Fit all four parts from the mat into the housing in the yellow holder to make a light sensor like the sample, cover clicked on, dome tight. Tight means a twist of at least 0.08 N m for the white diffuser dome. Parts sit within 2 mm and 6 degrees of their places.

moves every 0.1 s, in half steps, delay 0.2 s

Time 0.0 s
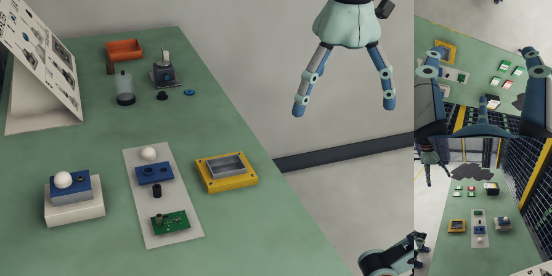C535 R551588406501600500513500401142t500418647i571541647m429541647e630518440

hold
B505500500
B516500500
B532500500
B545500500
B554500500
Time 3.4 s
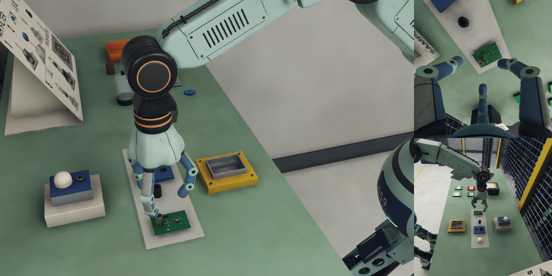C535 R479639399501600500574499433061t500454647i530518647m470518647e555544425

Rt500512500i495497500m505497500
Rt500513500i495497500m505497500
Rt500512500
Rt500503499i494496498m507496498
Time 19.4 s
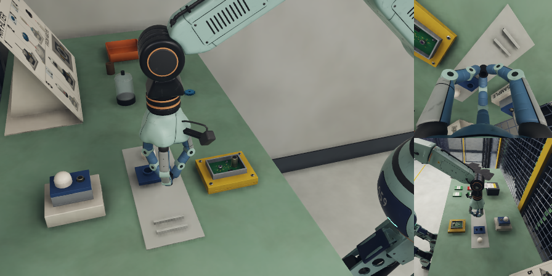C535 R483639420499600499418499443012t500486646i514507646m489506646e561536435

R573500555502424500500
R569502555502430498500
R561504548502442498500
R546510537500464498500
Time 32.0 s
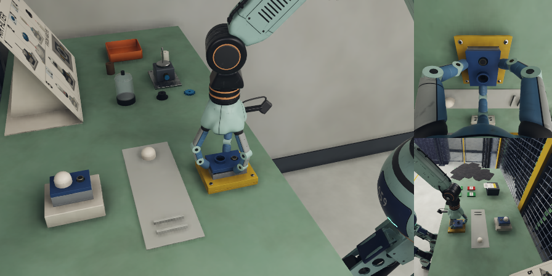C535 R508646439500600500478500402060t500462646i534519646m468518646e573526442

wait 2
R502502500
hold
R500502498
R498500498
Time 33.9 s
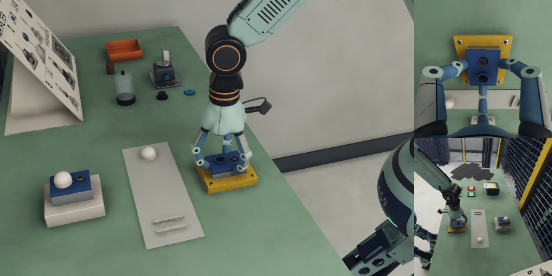C535 R508647439500600500478500402060t500462646i534519646m468518646e573526442

R500510500
R500512500
R500514500
R500516500
hold
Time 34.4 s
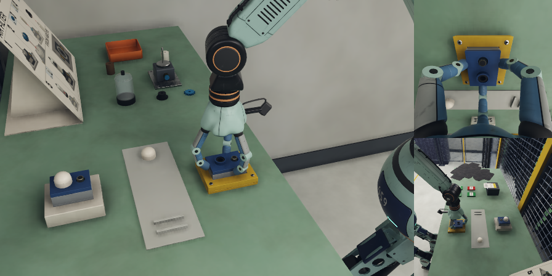C535 R508647439500600500478500402060t500462646i534519646m468518645e572526442

R500516500500500500500
hold
Rt500516496i479489493m518490494
hold
R500512500t500508499i489494498m509495498
R500508500t500499500i500499500m500499500
R500506500t500498500i502501500m498501500
R502504500t500497500i503501500m497501500
R502500500m498501500
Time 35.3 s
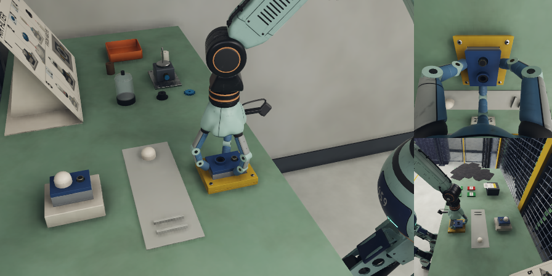C535 R508648439500600500478500402063t500460646i535520646m467518645e572526442

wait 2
Rm498501501
Rt500499500i500501501m498502501
R500494500m498502501
R500484500
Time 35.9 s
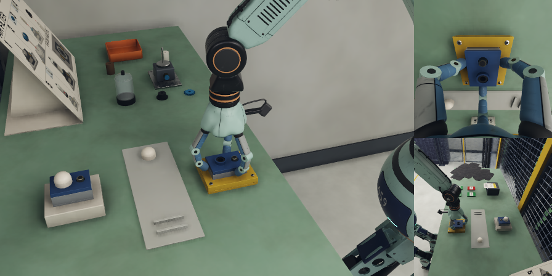C535 R508648439500600500478500402068t500458646i537520646m464520646e572526442

R498474500m499501500
R496468502
R486470507500496500500t500502500i496498499m503498499
R469478512500490500500t500508499i489494498m510494498
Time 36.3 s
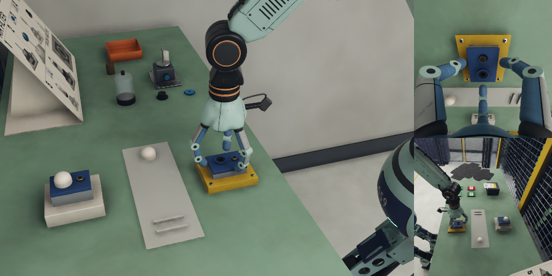C535 R508643439500600500478500402069t500457646i537521647m463521646e575525442

R453486517500480500500t500501500i498499500m501499500
R438492524500468500500t500506499i493496499m507496499
R420496531500454500500t500502501i500500501m500500501
R401498538502442500500t500504500i494497499m506497500
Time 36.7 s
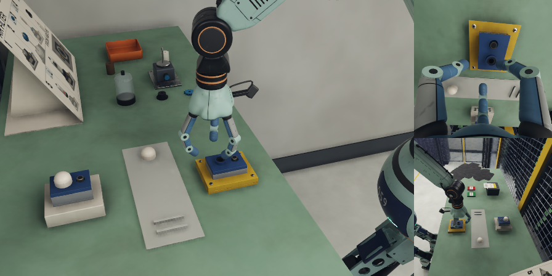C535 R498639442500600500493500400058t500462646i531518646m468518646e570528443

R393500541502438500500t500502501i499500501m501499501
R399502538500440502500t500503499i495497499m504497499
R414506532500450502500t500508498i490494497m509494497
R432510526502466502500t500502500i498499500m502499500
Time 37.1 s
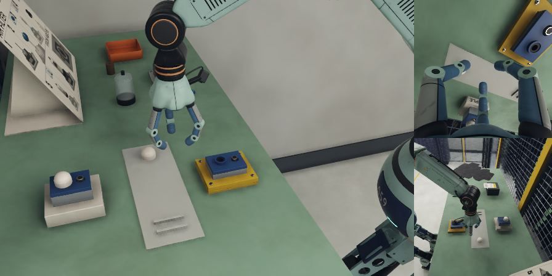C535 R476639450501600500537499407050t500466646i528516646m472516646e555541447

R453518519502482502500t500507499i493496498m508496498
R475524510500492502500t500499501i501501501m500501501
R490524503t500499501i504503502m496502502
R496518500
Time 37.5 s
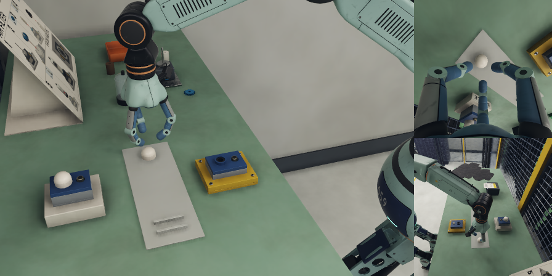C535 R466642455501600500552500415035t500472645i521512644m479512644e547551449

R498512500
R500504500i502501500
hold
hold
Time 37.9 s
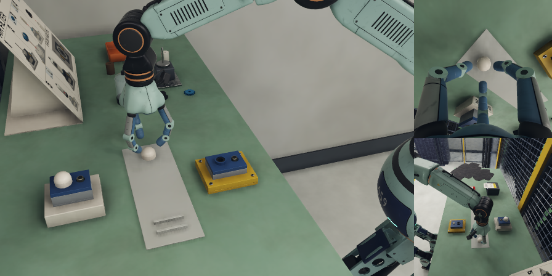C535 R465645455500600500552500415045t500469646i526516647m473515647e546552449

hold
R502508500
R504518500m501500500
R504526502t500503499i496497498m505497498
R502530502t500503500i498498500m503499500
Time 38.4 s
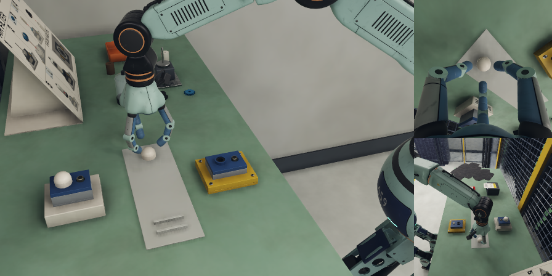C535 R465646455500600500552500415046t500469646i527516646m473515647e546552449

R500524500t500503499i497498499m504498499
R500516500t500501501i500500501m500500501
Rt500502499i497499499m503498499
R500502500t500498501i501501501m499500501
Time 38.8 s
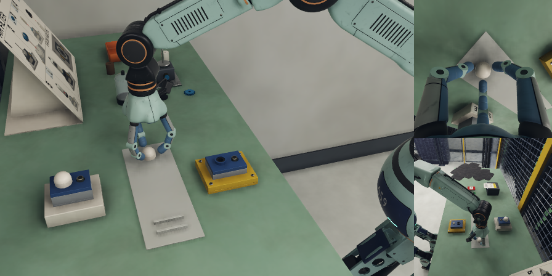C535 R466651455500600500552500415039t500472646i524514646m477513646e545554449

Rt500502499i497498499m504498499
Rt500503501i498499501m503499501
Ri497498501m504498501
Rt500503501i498499501m503498501
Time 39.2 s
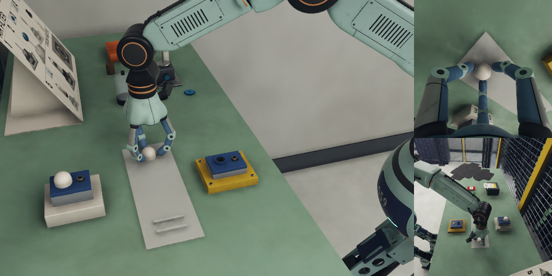C535 R466652455500600500552500415035t500474646i522513646m479512646e545554449

Rt500505500i496498500m504497500
Rt500505500i495497500m500500499
Rt500501500
Rt500503498i496498498m506497497
Rt500506497i493495496m511494496
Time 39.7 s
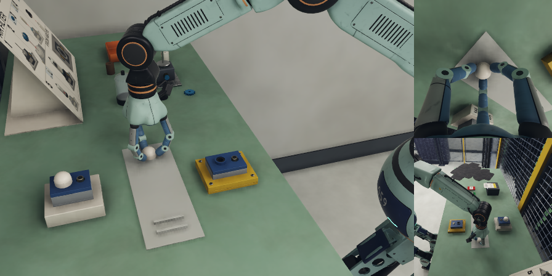C535 R466652455500600500552500415029t500478647i519512647m481511647e545554449

Rt500505498i496497497m507496498
Rt500505498i495496497
Rt500506498i493496497m506496498
Rt500507498m507495497
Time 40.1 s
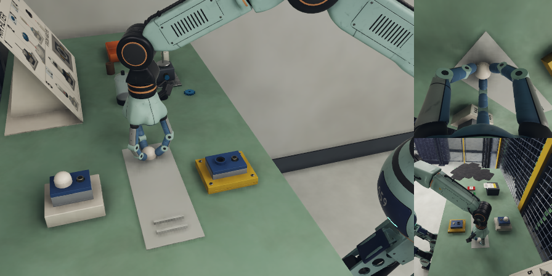C535 R466652455500600500552500415027t500478647i519511646m483510646e545554449

hold
hold
R500490500
R500476500
